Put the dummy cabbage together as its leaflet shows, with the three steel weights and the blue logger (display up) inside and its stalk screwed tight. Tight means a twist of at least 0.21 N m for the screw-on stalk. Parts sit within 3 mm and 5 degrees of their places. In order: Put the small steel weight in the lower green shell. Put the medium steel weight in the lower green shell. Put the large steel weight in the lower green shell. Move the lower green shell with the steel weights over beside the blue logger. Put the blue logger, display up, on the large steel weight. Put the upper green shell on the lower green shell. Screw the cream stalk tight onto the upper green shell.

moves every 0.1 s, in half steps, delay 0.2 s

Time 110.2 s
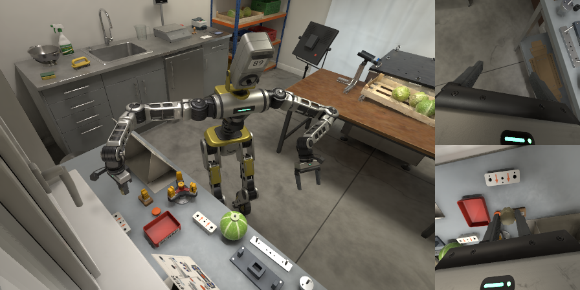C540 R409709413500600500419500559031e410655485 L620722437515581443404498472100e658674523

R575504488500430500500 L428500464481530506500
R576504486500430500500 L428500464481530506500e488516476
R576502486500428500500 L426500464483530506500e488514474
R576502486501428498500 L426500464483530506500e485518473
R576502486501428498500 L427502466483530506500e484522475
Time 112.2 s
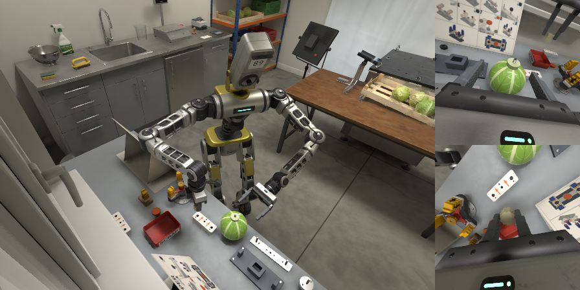C540 R492712398501600500549500413031e438663443 L539723401423525442439497579100e625679479

R576504486498428499500 L450530479493514506500
R576502486498428499500 L456528479
R576502486500428500500 L473526486
R576504486500428500500 L490522492
R571510488498432499500 L499514497
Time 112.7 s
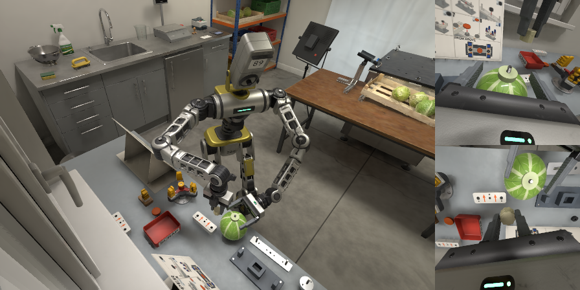C540 R514713394501600500594500465031e456664434 L525730395414517452451500587100e606683472

R562514489498438499500 L500504500
R544518491500450500500
R527518495500466500500
R513510499500484500500
hold
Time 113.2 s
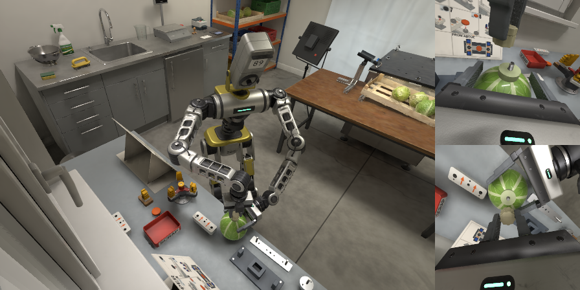C540 R530717391500600500598500520031e470665430 L525732394414517452451500587100e605684472

R500500500
hold
L500502500
L500506500
L500512500
L500514500
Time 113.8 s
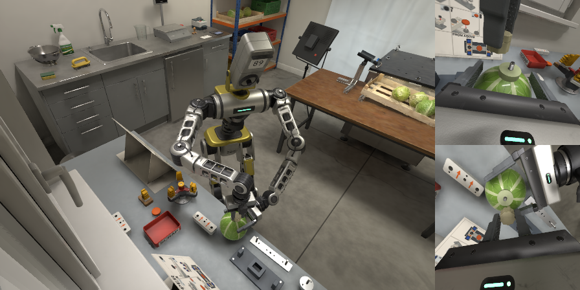C540 R531717391500600500597500524031e470665430 L525732394414517451451500587100e605684472

L500514500
L500514500
hold
hold
R496506511 L502514501
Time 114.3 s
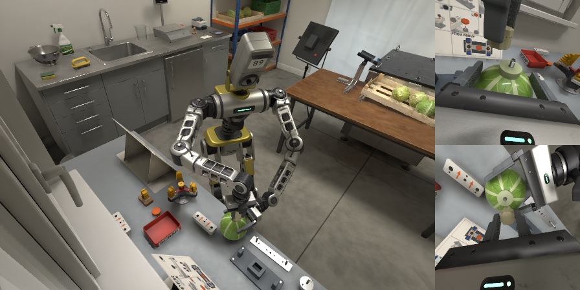C540 R531717391500600500597500524031e470665430 L525734394414516452451500587101e603686472

R493510525500498500500 L502518501
R491510529 L500520500
R493508523
R496506511 L502522501
hold
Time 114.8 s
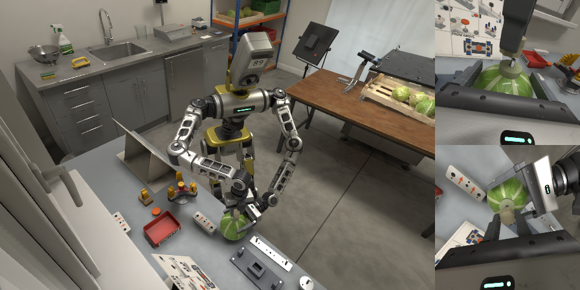C540 R529719397500600500597500525031e466666431 L525734394414515452451500587101e603686472

R500502500
L502522501
L502524501
R501508498
R501514496
R501518496
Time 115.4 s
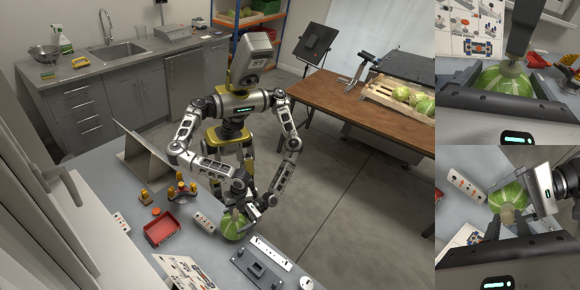C540 R529719397500600500597500525031e465667431 L525734394414514452451500587102e603686472

R501516498
R499510497
hold
hold
R499504497500516500500
R501504498500536500500e501492498
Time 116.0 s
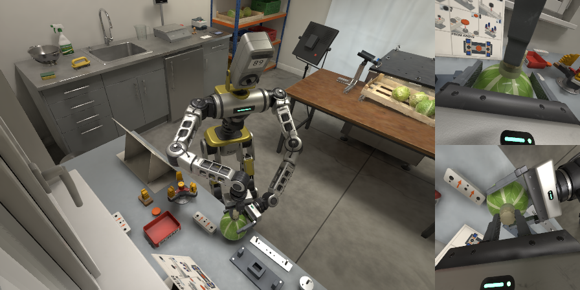C540 R529723397500600500597500525031e465668431 L524734394414514452451500587102e602686472

R501504498500568500500
R500504496500594500500
R499504497500606500500
R499504497500610500500
R499504497500610500500
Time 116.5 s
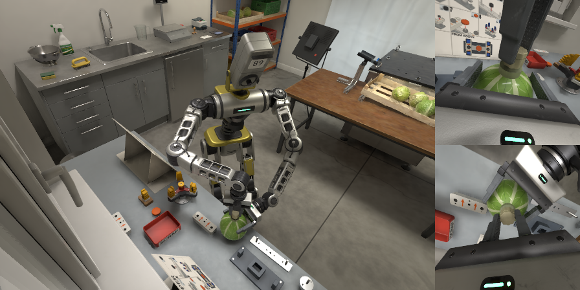C540 R529723397500600500595500467031e465668431 L524734394414514452451500587102e603687472

R499504497502608501500
R499504497502608501500
R499504497500610500500 L502524501
R499504497500610500500
R499504497502608501500
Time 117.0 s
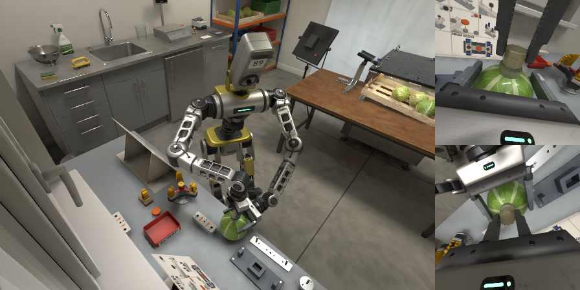C540 R529723397500600500530500405031e466669431 L524734394414514452451500587102e603687472

R499504497502608501500
R499504497500608500500
R498504499500610500500
R498504499502610501500
R501504498502608501500 L502526501
